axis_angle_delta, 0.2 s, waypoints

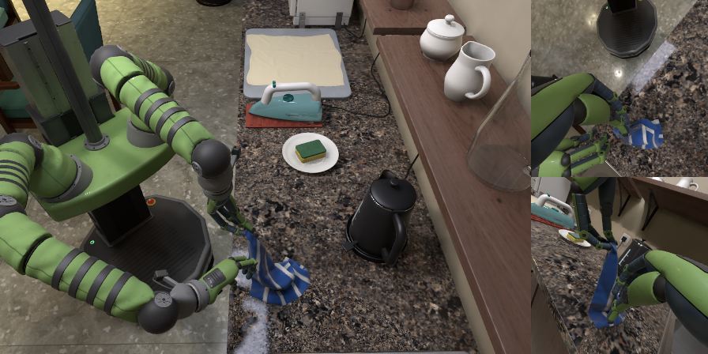R 759 -39 116, 2 44 -90, 12 89 44, 30, tips 14 18 147, 23 64 144, 6 63 144. L 704 49 191, 59 28 -75, 68 33 66, 0, tips 15 -35 146, 23 -48 144, 6 -50 144. Camera 1096 -303 991, -45 47 -76, 72 70 1

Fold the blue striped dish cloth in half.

right position: -0.9 0.0 0.2; rotation: 0.35 0.40 -0.85 8.2; gripper: 3.0; thumb: 0.0 0.0 0.0; index: 0.0 0.0 0.0; middle: 0.0 0.0 0.0
left position: -0.1 1.8 3.4; rotation: -0.35 0.69 0.64 7.1; thumb: 0.1 -1.0 -0.1; index: -0.1 0.6 -0.3; middle: 0.0 0.5 -0.2
